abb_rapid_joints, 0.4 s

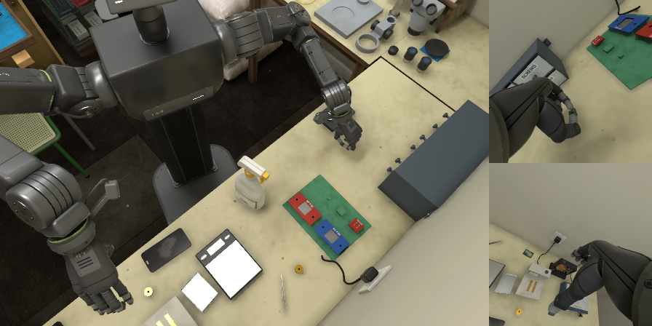R joints -16 140 30 106 -67 53 -137, 514 -240 1283, 0 0 -100, 100 0 0, 81, tips 13 -10 103, 18 89 104, 3 89 105, -11 90 102, -24 88 86. L joints -46 48 31 123 36 -55 33, 336 459 893, 0 0 -100, -94 -33 0, 5, tips 13 -25 91, 15 -46 92, 5 -37 54, -8 -35 48, -18 -34 44. Torso joints 790. Base. Camera 683 -76 1903, -39 19 -90, 44 90 0
T_ROB_R: MoveAbsJ [-16.1,139.7,30.1,105.9,-67.3,52.9,-137.0], vmax, fine, tool0;
T_ROB_R: g_MoveTo 80.6;
T_ROB_R: Set_thumb [12.5,-10.3,103.3];
T_ROB_R: Set_index [17.8,89.0,104.3];
T_ROB_R: Set_middle [3.3,89.5,105.3];
T_ROB_R: Set_ring [-10.5,89.9,102.2];
T_ROB_R: Set_little [-23.7,87.8,85.8];
T_ROB_L: MoveAbsJ [-46.4,48.3,31.2,123.1,35.7,-54.8,32.8], vmax, fine, tool0;
T_ROB_L: g_MoveTo 4.6;
T_ROB_L: Set_thumb [13.0,-24.7,91.4];
T_ROB_L: Set_index [15.5,-46.4,92.0];
T_ROB_L: Set_middle [5.5,-37.4,53.7];
T_ROB_L: Set_ring [-8.5,-35.3,48.0];
T_ROB_L: Set_little [-18.3,-34.1,44.1];
Set_torso [790.2];
Set_base [0.0,0.0,0.0];

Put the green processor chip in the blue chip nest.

T_ROB_R: MoveAbsJ [-16.1,139.8,30.3,105.6,-67.1,53.1,-137.2], vmax, fine, tool0;
T_ROB_L: MoveAbsJ [-54.9,39.5,42.1,123.2,45.1,-50.7,17.2], vmax, fine, tool0;
T_ROB_L: g_MoveTo 0.0;
T_ROB_L: Set_thumb [14.0,-26.7,89.4];
T_ROB_L: Set_index [16.0,-41.8,89.5];
T_ROB_L: Set_middle [5.5,-37.5,53.6];
T_ROB_L: Set_ring [-8.5,-35.4,47.8];
T_ROB_L: Set_little [-18.0,-34.1,44.1];
Set_torso [788.4];
